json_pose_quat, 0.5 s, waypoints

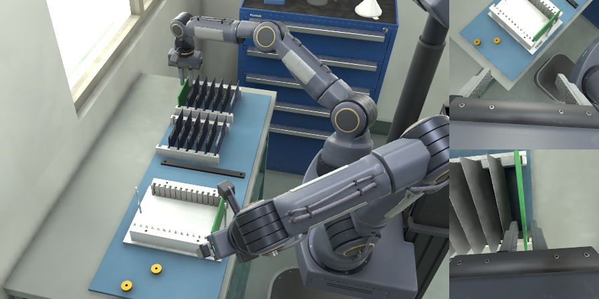R 631 -436 80, 0 0 -100, 100 -1 0, 20. L 310 351 272, 33 -42 -85, -79 -61 0, 110. Base. Camera 197 908 1058, 16 -72 -68, -98 -22 0
{"right": {"position": [0.631, -0.436, 0.080], "rotation": [0.001, -0.709, -0.705, 0.000], "gripper": 0.020}, "left": {"position": [0.310, 0.351, 0.272], "rotation": [0.122, 0.863, -0.422, 0.248], "gripper": 0.110}, "base": [0.000, 0.000, 0.000]}

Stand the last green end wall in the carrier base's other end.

{"right": {"position": [0.631, -0.436, 0.084], "gripper": 0.000}}
